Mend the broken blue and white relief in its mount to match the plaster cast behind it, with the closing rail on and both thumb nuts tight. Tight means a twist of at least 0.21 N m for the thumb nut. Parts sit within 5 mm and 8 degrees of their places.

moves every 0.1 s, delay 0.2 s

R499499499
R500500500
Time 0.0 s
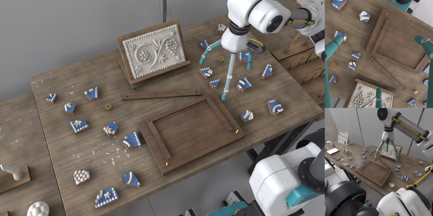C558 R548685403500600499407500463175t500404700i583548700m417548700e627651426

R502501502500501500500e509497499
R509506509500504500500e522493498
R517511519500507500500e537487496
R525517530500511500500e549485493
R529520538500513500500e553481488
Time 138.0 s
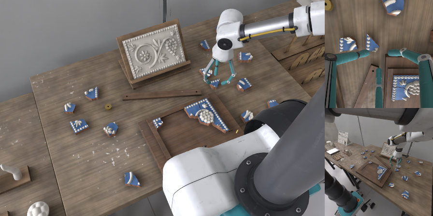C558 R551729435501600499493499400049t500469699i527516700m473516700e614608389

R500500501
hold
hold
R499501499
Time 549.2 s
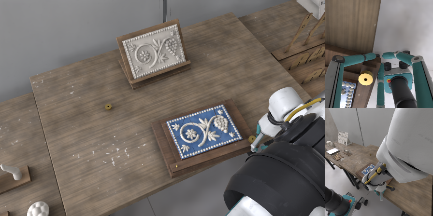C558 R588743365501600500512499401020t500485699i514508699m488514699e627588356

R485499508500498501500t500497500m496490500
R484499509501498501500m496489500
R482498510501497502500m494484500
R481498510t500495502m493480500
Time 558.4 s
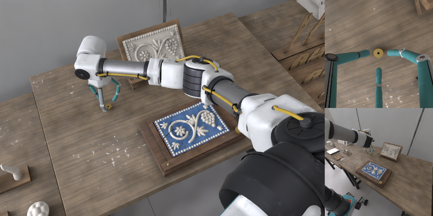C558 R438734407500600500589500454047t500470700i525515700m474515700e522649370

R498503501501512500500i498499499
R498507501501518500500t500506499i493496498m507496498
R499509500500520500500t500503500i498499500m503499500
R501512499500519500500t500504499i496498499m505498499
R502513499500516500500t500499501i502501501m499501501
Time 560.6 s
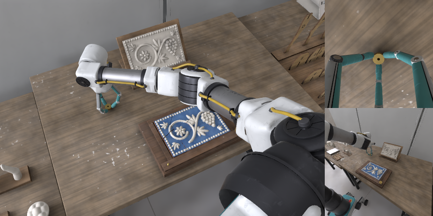C558 R438743408501600501570500428024t500481700i516509700m484509700e519653366

Rt500513496i482489493m519490493
hold
hold
hold
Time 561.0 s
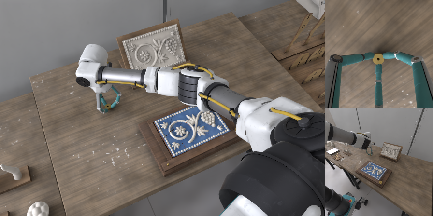C558 R438743408501600501570500428021t500482699i514508699m486508699e519653366

Rt500513496
hold
R501498499
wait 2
R500495498
R500490498
R501477497
R503466496
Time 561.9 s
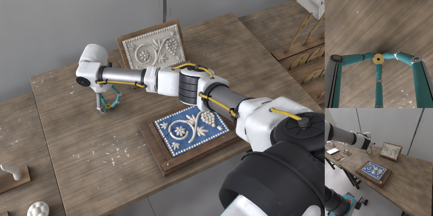C558 R438743408501600501570500428021t500482699i514508699m486508699e519653366

R510460489500499500500
R518462480499498500500
R527470470499497500500
R532476464499497500500i483488493m516489494
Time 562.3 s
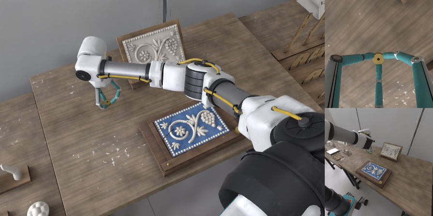C558 R440732406500600501570501429021t500482699i514508699m486508699e523651369

R536481461499496500500
R537482460499496500500
R538486458499496499500
R540489456500496499500
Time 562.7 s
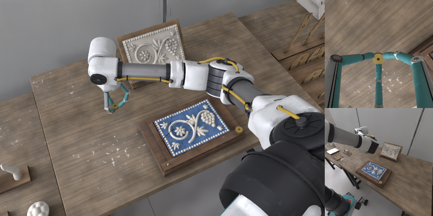C558 R451724394500600501573501431021t500482699i514508699m486508699e539653373

R540494455500495499500
R540496455499494499500
R539498455499494499500
R539499455499494499500
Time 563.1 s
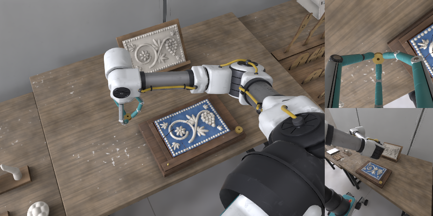C558 R465721380500600502576501436021t500482699i514508699m486508699e554655373

R538499456499495499500
R537498456499495500500
R537498456499494500500
R538499457500494500500
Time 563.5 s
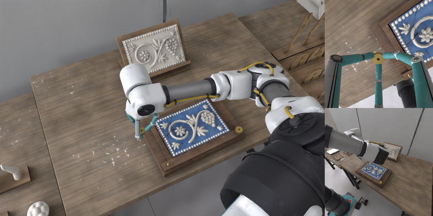C558 R478721365500600501581501441021t500482699i514508699m486508699e568655372

R539499457500494499500
R538499458500495499500
R535502462499495499500
R529504468499496499500
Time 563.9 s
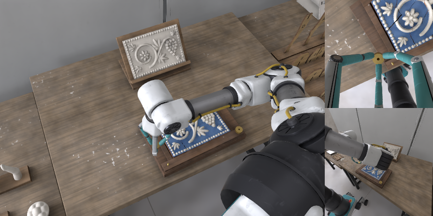C558 R492720351500600501585501447021t500482699i514508699m486508699e579654370

R519506479i484488494m516490494
R509505487
R502503494500499500500
R500501497e505501498
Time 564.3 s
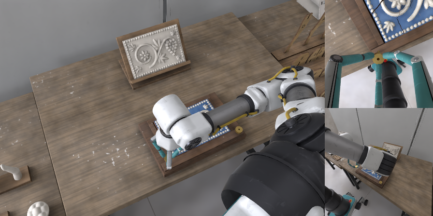C558 R501722341500600501587500450021t500481699i514508699m486508699e587654368

hold
hold
hold
hold
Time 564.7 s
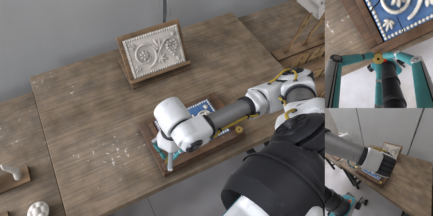C558 R502723341500600501587500451021t500481699i514508700m486508699e588655367

hold
hold
R499499499
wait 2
R499501499500496500500
R499503500500491500500
R499505500500485500500
R499506500500480500500
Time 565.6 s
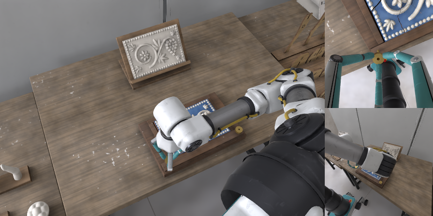C558 R501723341500600501588500453021t500481699i514508700m486508699e588655367

R499507500500478500500
R499507500500477500500
R499506500500477500500
R499505500500477500500
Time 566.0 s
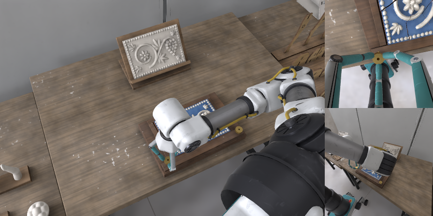C558 R501726341500600500597500474021t500481699i514508700m486508699e587654368

R499504499500478501500
R500503499500480500500
R500502498500484500500
R500501498500489500500t500514495i484487493m515489494
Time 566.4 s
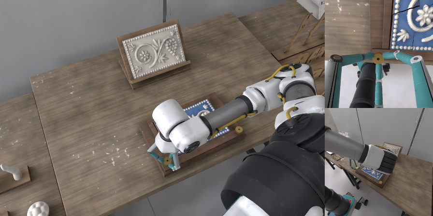C558 R501728342500600500600500501021t500481699i514508700m486508699e587652369

R500500498500494500500
hold
hold
R500499499
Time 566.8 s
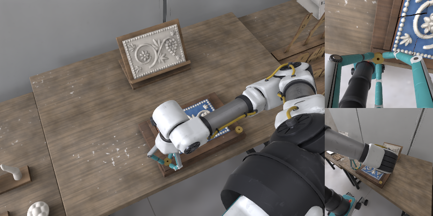C558 R501729342500600500599500514021t500481698i515507700m486508699e587652369

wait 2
R500500498
R501500498
R501501498
R501501499
R500501499
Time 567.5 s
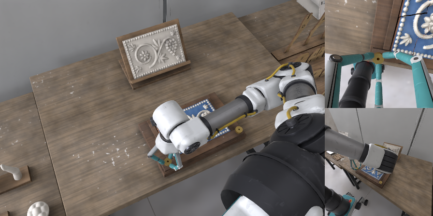C558 R501729342500600500599500514021t500481698i515507700m486508699e587652369

R500501499
R499501499
R500501499
R500502498
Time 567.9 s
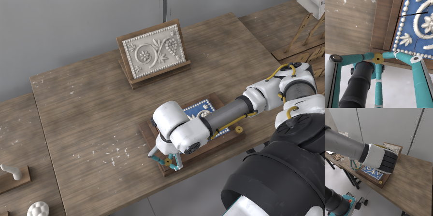C558 R501730342500600500599500514021t500481698i515507699m486508699e587652369

R500502498
hold
hold
R500501498
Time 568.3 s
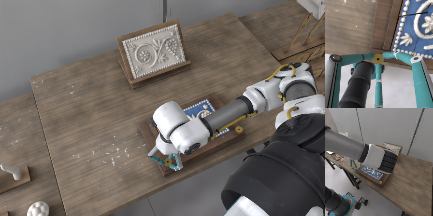C558 R501730342500600500599500514021t500481698i514507699m486508699e587652369

R500500498
R500499498
hold
R501500499m514489495
hold
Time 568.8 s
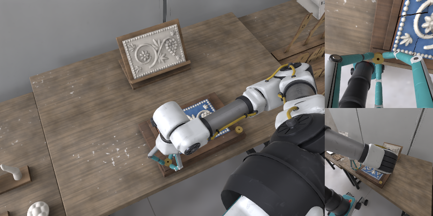C558 R501730342500600500599500514021t500481698i514507699m486508699e587652369

hold
R500501499
R500502499
R500503499
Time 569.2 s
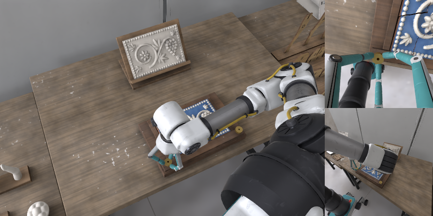C558 R501730342500600500599500514021t500481698i514507699m486507699e587652369

hold
R501503499
hold
R501503499
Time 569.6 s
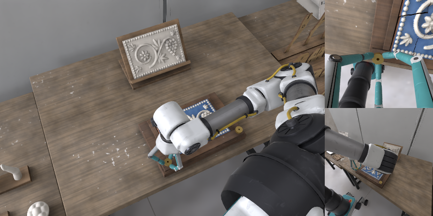C558 R501730342500600500599500514021t500481698i514507699m486507699e587652369

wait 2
R500501499
R500499499
R500498499i486488494m515490494
R500497498
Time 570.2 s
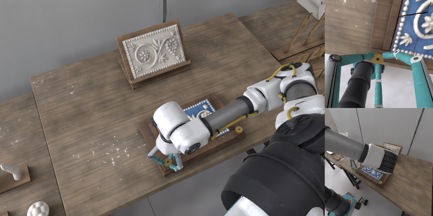C558 R501730342500600500599500514021t500481698i514507699m486507699e587652369

R500497498
hold
hold
hold
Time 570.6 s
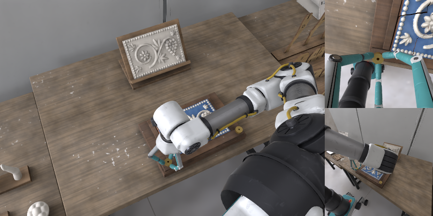C558 R501729342500600500599500514021t500481698i514507699m486507699e587652369

R500498499
R501499499
hold
R502501499
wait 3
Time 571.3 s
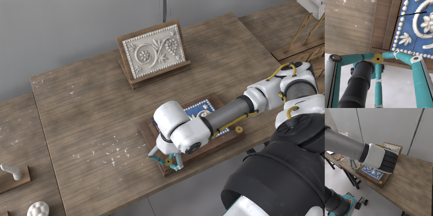C558 R502729342500600500599500514021t500481698i514507699m486507699e588651369

R499499499
R499500499
R499500498
R499501498
R499502498
R499502498
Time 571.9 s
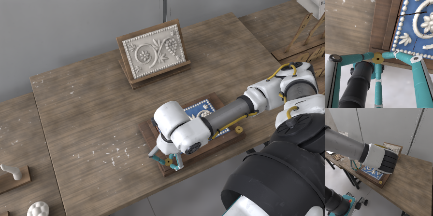C558 R502730342500600500599500514021t500481698i514507699m486507699e588651369

R500502498
hold
hold
hold
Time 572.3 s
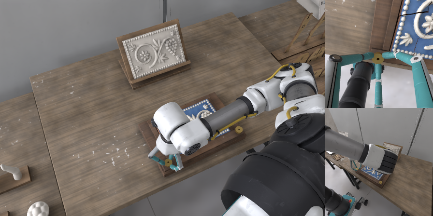C558 R501731342500600500599500514021t500481698i514507699m486507699e587652369

R500500499
hold
R500501499
R499501499t500511497i489491496m511491496
Rt500504499i496497499m504497499
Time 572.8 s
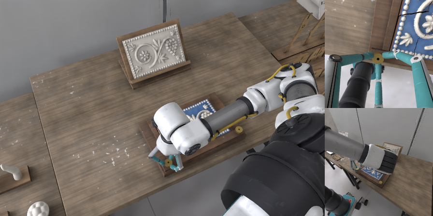C558 R502732342500600500599500514021t500481698i515507699m486507699e588652369

Rt500499500i501500500m499500500
Rt500499500i501500500m499501500
Rt500498500i501501500m498501500
Rt500498500i502501500m498501500
Rt500495500i506503500m495503500
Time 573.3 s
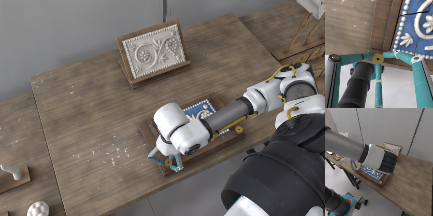C558 R501732342500600500599500514025t500479699i516508700m484509700e587652369

Ri506504500m494504500
Rt500498501i504503500
hold
hold
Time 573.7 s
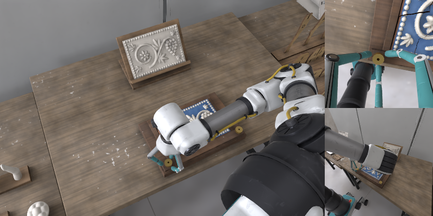C558 R501732342500600500599500514037t500474699i522511700m479512700e587652369

R499499499
R497500498t500503500i497499500m503498500
Rt500505500i495498500m505497500
R498500498t500505500i495498500m505497500
Rt500505500i495497500m505497500
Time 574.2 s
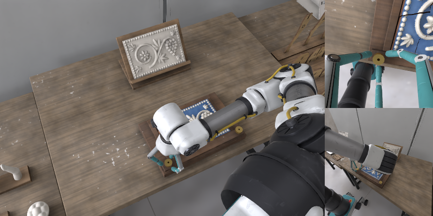C558 R501732342500600500599500514035t500476700i521512700m479512700e587652369

Rt500505500i495497500m505497500
Rt500505500i499499500m505497500
Rt500501500i498499499m502499499
Rt500506498i491495497m509495497
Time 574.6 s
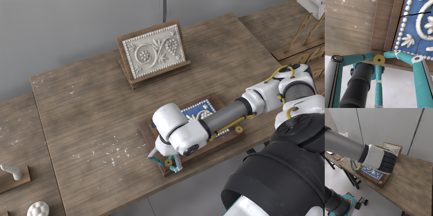C558 R501732342500600500599500514024t500483700i517510700m484509701e587653369

Rt500510496i485491494m514492494
hold
R500499499501501500500i486492495m514493495
R500499499501510500500
R500499499500523500500m514494495
R500499499500541500500
R500499499500554500500e508512487
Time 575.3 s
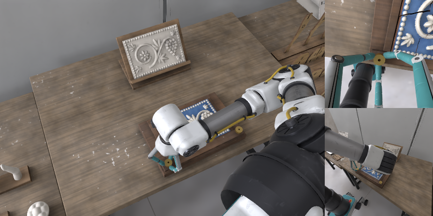C558 R501732342500600501600500508022t500484699i516509700m485508700e587653369

R500499499501563500500
R500499499501565500500
R500499498501566500500i484493495m513492495
R501499498500566500500t500510497
